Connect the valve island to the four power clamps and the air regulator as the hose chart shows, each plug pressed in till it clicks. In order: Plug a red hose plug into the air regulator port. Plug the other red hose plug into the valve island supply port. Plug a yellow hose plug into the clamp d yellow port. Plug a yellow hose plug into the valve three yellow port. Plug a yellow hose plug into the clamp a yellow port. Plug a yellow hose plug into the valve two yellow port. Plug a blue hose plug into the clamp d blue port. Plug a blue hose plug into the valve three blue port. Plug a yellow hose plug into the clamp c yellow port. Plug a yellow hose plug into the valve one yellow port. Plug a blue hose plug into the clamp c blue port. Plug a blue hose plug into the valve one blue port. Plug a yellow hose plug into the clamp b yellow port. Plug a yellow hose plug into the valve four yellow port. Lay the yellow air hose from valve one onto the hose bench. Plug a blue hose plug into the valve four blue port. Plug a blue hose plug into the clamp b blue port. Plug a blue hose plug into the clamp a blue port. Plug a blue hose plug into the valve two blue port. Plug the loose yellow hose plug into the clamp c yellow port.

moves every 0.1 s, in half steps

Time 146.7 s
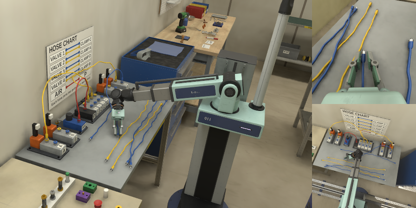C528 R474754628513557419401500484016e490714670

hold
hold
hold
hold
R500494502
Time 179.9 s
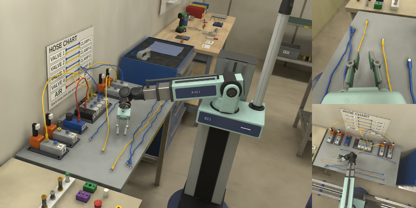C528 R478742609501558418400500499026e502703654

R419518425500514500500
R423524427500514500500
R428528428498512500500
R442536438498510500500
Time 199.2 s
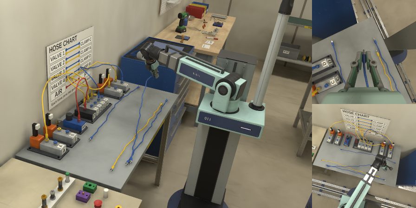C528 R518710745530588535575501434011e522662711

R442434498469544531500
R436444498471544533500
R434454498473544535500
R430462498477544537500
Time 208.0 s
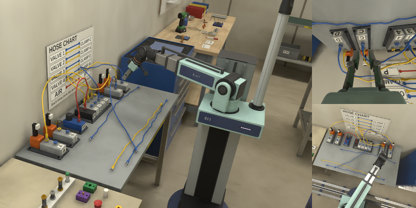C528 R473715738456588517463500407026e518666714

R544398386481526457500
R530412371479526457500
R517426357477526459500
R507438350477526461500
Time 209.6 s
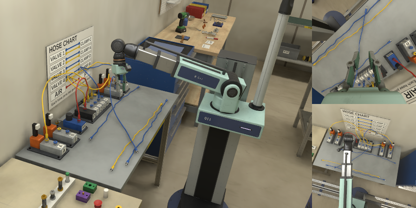C528 R473694639518595476419500442026e487645652

R486580368453524470500
R488590390451522470500
R493596410447520472500
R496604428447518474500
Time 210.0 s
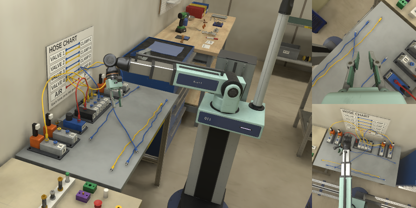C528 R471708619528581449412501452026e480664648

R496616440447518476500
R498624450455514479500
R499624462467512485500
R499610476480508493500
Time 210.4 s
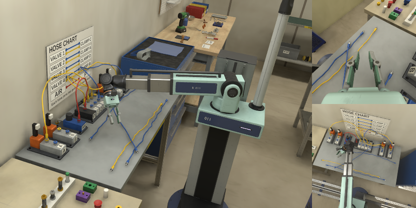C528 R471728611532561428409501460026e477690651

R500588488490504496500
R500560494
R500536498498502500500
hold
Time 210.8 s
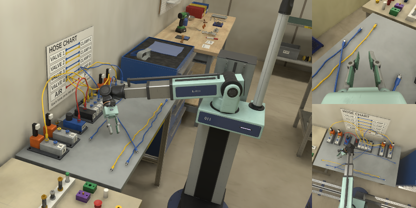C528 R471740609532557424408500461026e477702651

R500508500
hold
hold
hold
hold
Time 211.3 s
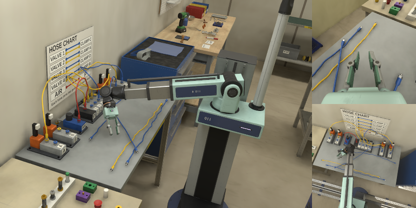C528 R471741609531557424408500462026e477703651

R508498498500500500491
R518498493
R540496487500504500500
R561494480500506500500
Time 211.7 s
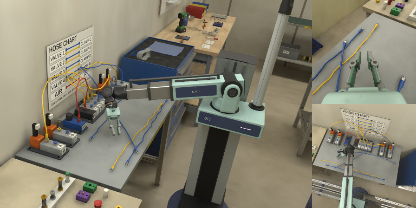C528 R474740608531557424407500463017e480703651

R577492475500508500500
R583494473500508500500
R583496473500508500500
R583500471500508500500
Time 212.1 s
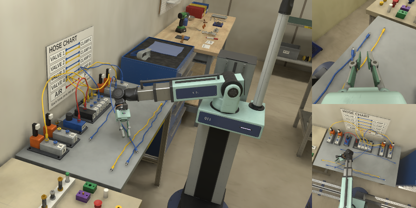C528 R488739603527557423406500467017e495701648

R581506471500508500500
R577518471500508500500
R561536474500506500500
R543552479
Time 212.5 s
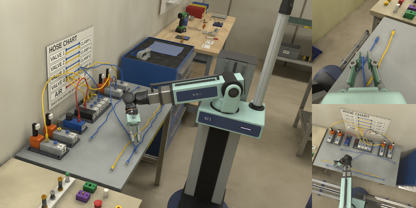C528 R500743598524557421404500471017e509703644

R522562487
R512562494
R516544501
R522526505
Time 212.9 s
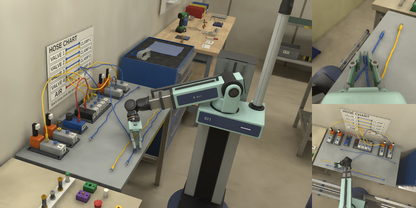C528 R503752597523557421404500471017e512711643

R520514505
R512512504
R504510502
hold
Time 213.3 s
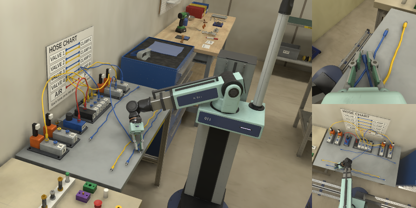C528 R505754598523557421404500471017e515712643

hold
hold
hold
R500500500500500500483
hold
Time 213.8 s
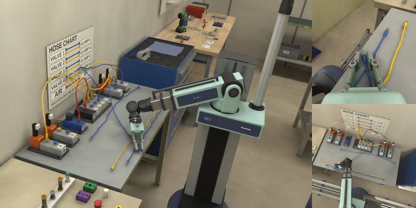C528 R505754598523557421404500471017e515713644

hold
hold
hold
hold
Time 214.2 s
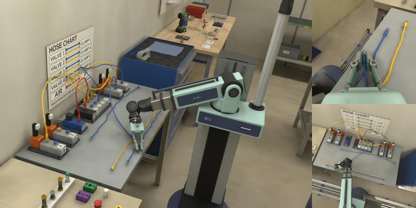C528 R505754598523557421404500471011e515713644

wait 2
R500494502
R498482506502500500500
R493452516506496502500
R487418526512494504500
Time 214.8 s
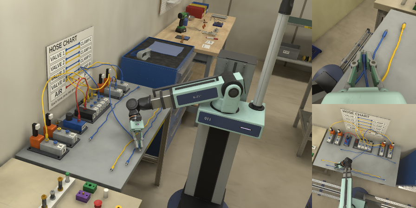C528 R504750600524559423404500470011e515710644

R477384533518488505500
R471362535524484509500
R465352535530480511500
R461348537537478515500
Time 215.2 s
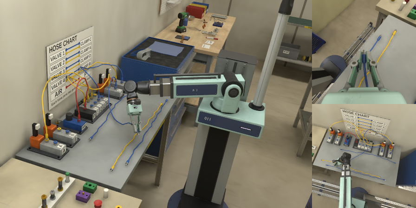C528 R499727606527571435408500462011e510688644

R455350540541478519500
R449352542545476523500
R444360546547474524500
R438368552547472526500
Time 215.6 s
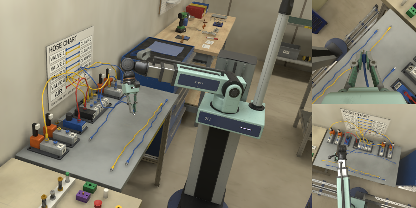C528 R491703613524588459414500449011e503660639

R432380562545470529500
R424390571545468531500
R419400579543468533500
R411410587541468535500
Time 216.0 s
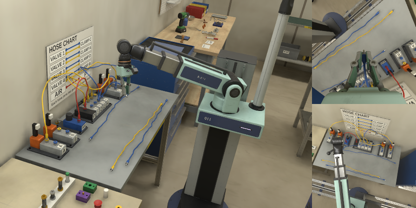C528 R479685625512598485424499435011e496639635

R403420595537466535500
R393428604535464537500
R386440610533464535500
R382450614531464535500
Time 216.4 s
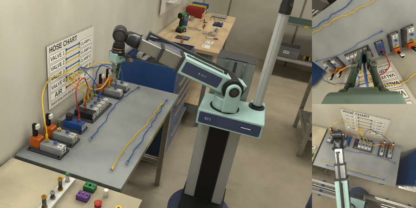C528 R462674641493600504438499421011e490626639

R378462614527466537500
R374474614525468539500
R372492614523468541500
R372510612523470541500
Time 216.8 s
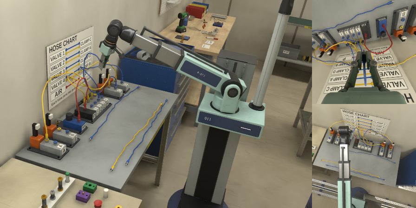C528 R441670660471595514454499411011e482624650

R385544606521472541500
R407576593519474541500
R452612566513478536500
R497636538511484526500
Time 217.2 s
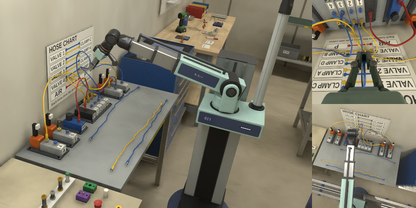C528 R427683674450585517467500406011e479637661

R534650513507490518500
R552656496504492510500
R552658488502496506500
R540656489
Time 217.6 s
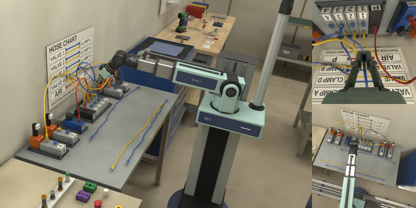C528 R435708674444581518471500404011e491661662

R516644493
R496628500500498500500
R478598507
R472570509
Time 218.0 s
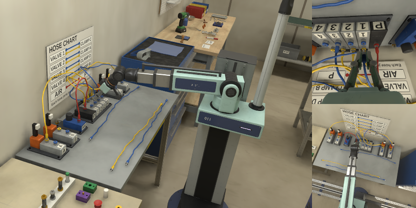C528 R434729675443580517471500404011e492680661

R476540509
R484520505
hold
hold
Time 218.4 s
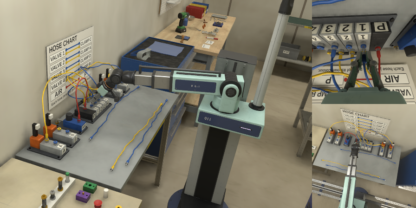C528 R431732675443581517471500404011e488684662

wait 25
R500502502
R498506502
R498512504
R498516502
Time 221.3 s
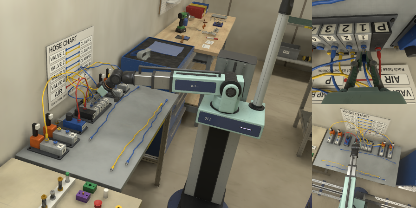C528 R431733676443581517471500404011e488685663

R500520502
R500520502
R500516502
R500514502
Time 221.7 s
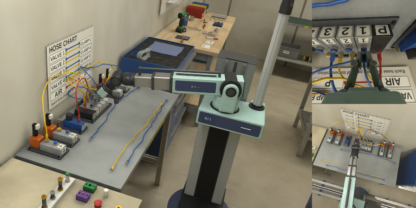C528 R431736676443580517472500404011e488687663

hold
hold
R498510502
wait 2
R498512502498502496500
R498516502
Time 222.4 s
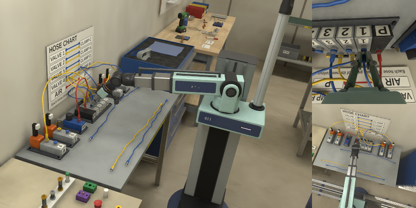C528 R431736676442580517471500404011e488688663

R498522502
R498528502500500494500
R498530502
R498528502
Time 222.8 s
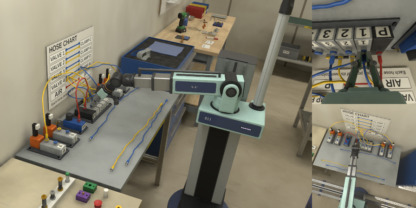C528 R431737676443580517471500404011e488689663

R500524502
hold
hold
R500516502
R500508502500500496500
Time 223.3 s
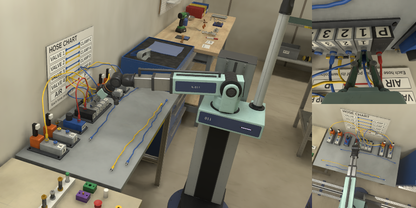C528 R431737676443580517471500404011e488689663

R500504502500500498500
R500500502
R500498502
hold
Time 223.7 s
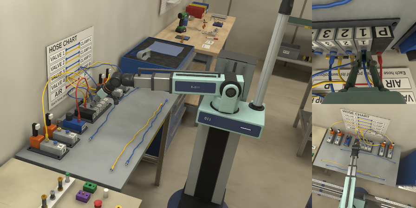C528 R431737676443581517472500404011e488688663

hold
R500498500500502500514
hold
hold
hold
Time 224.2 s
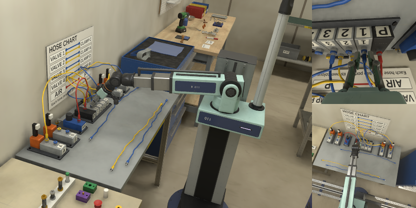C528 R431737676444581517471500404025e488688663

hold
R504494500
R512484498
R530458491500502498500
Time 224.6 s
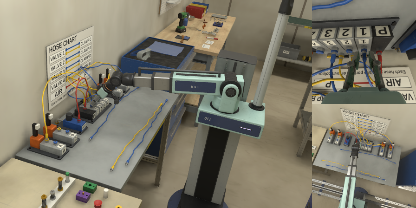C528 R432736676444581517471500404025e488687663

R549430482498508492500
R567402470493516484500
R579384457489524474500
R580380445485532466500
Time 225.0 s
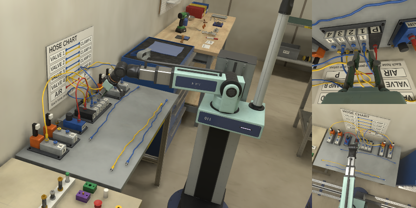C528 R443719670453586519462499408025e494674659

R578384433483538463500
R567396422479540461500
R557408410477542459500
R545420400473542461500
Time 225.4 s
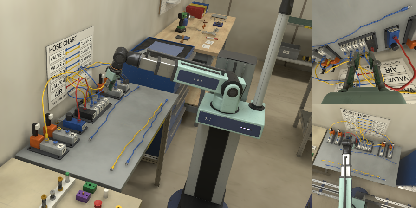C528 R454702658477596516442499419025e493654650

R536432395471542461500
R526442389469540463500
R518452385467540465500
R508462384465542467500
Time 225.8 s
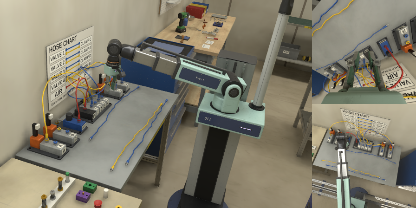C528 R459693639499600501425500434025e485642641

R502472384463542469500
R494480384459542473500
R490488384457542475500
R486498386457542477500
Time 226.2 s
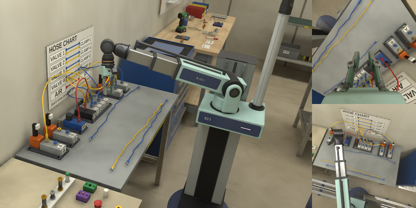C528 R458690620511597478411500454025e477640636

R484510388455542479500
R482524395455542483500
R485536398453542486500
R489552404454542490500
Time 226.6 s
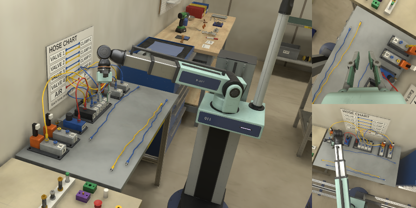C528 R456694603512587452403500476025e473647633

R491570408452542492500
R495594416452542494500
R499614424452540498500
R504634436456538499500
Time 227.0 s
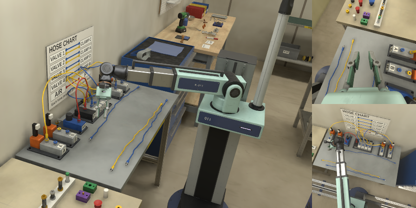C528 R455709589501571430400500499025e478666632

R506644448462534501500
R505642462472526501500
R503630476480520503500
R504606486
